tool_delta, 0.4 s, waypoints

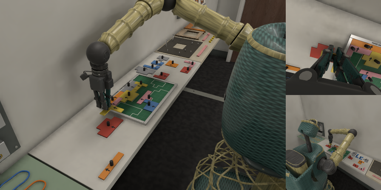R -165 569 756, -1 100 -1, 47 1 88, 12. Camera 657, 0 57 82, 100 -1 0

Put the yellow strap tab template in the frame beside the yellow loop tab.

R492651499499499500495
